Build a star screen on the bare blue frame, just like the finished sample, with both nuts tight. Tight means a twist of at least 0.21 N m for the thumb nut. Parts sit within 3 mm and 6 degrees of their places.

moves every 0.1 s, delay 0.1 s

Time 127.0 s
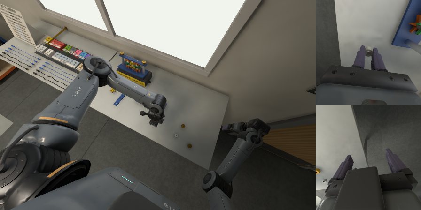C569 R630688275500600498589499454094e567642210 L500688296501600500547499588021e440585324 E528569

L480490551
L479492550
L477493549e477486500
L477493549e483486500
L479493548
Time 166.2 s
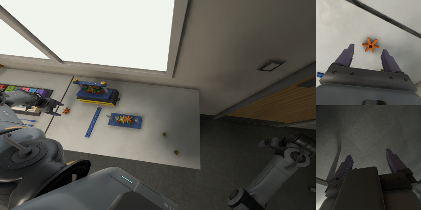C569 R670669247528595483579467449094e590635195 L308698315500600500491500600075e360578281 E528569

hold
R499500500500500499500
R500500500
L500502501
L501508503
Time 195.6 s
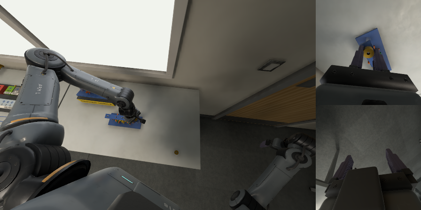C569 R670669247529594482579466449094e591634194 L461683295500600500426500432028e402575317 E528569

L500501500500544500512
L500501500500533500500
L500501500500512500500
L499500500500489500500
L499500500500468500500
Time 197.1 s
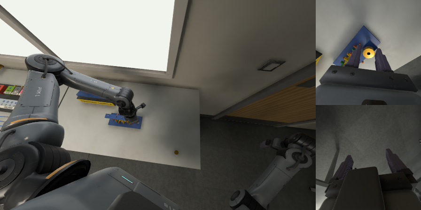C569 R670668247529594482579466449094e591634194 L460683294501600500553499415040e398579315 E528569

L499500499500447500500
L500500500500447500500e500502499
L500500500500446500500
L500500501500446500500
L500500500499447500500
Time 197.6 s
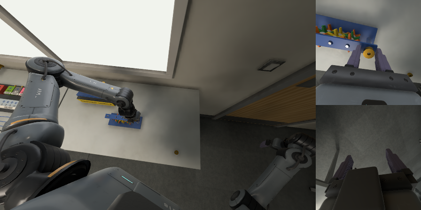C569 R670668247529594482579466449094e591634194 L461683294501600500600499501040e397581314 E528569

L500500500499447500500
L500500500500447500500e500502499
L500500500500447501500
L501500500500447500500
L500500500500447500500
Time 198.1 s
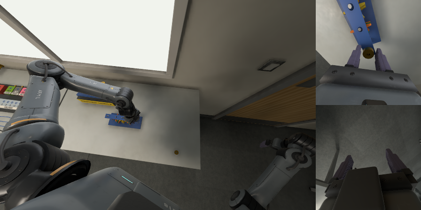C569 R670669247529594482579466449094e591634194 L461683294500600500553500585040e396583313 E528569

L499500500499447500500e499501499
L500500501500446500500
L500499500500446500500
L500500499500447500500
L500501500500449500483
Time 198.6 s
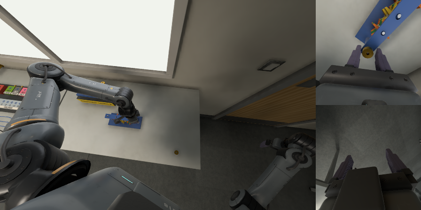C569 R670668247529594482579466449094e591634194 L461683294500600500455500589040e395585312 E528569

L501500500500455500500
L500500500500465500500e500500500
L500500500500481500500
L500500500500494500500
L500500500
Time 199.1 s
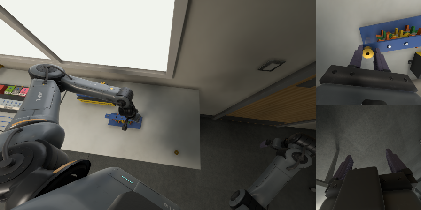C569 R670668247529594482579466449094e591634194 L461683295500600500411500546029e395586311 E528569

hold
hold
L499500501500500500494
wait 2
L499500500500508500500
L499500500500518500500
L499500500500533500500
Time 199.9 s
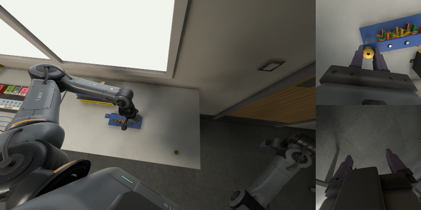C569 R670668247529594482579466449094e591634194 L461683295500600500415500553029e394586311 E528569

L499500500500546500500
L499500500500552500500e503495502
L499500500500554500500
L499500500500554500500
L499500500500553500500
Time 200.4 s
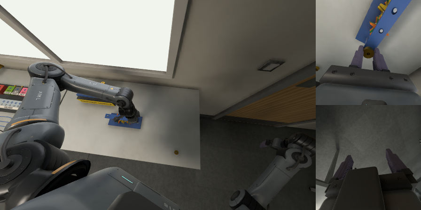C569 R670669247529594482579466449094e591634194 L461683294501600500499500600029e395585312 E528569

L499500500500553500500e503494503
L499500500501553500500
L499500500501553500500
L499500500500553500500
L499500500500553500500
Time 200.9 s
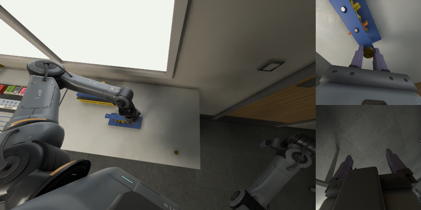C569 R670668247529594482579466449094e591634194 L461683294501600500578499563029e396583313 E528569

L499500500501554500500e504494503
L499500500501554500500
L499500500500553500500
L499500500500553500500
L499500500500553500500e503495502
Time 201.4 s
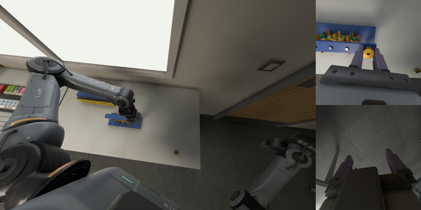C569 R670668247529594482579466449094e591634194 L461683294501600500594499467029e397581314 E528569

L499500500500553500500
L499500500500553500500
L499500500500553500500
L499500500500553500500e503495502
L499500500500553500500
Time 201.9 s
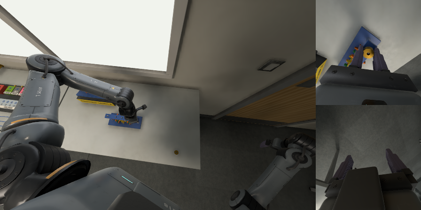C569 R670668247529594482579466449094e591634194 L461683294500600499522499402029e399579315 E528569

L499500500500553500500e504493503
L499500500500553500500
L499500500500553500500
L499500500500553500500
L499500501500552500514e504494502
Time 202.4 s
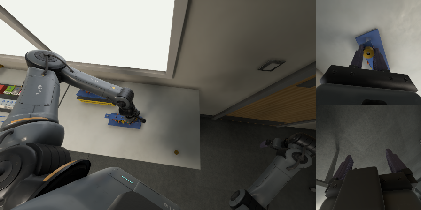C569 R670668247529594482579466449094e591634194 L461683295500600500429499429029e401576316 E528569

L499500501500545500511
L499500501500532500500
L499500500500506500500
L499500500500479500500
L500500500500461499500
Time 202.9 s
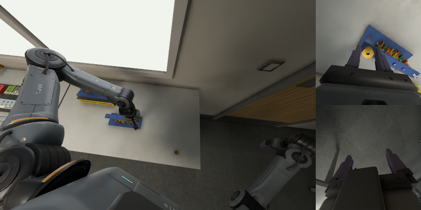C569 R670669247529594482579466449094e591634194 L461683295500600500407499464040e401575316 E528569

L501500500500452500500e497503499
L501500500500448500500
L501500501500447500500
L500500500500447500500e499504498
L500500500500448500500
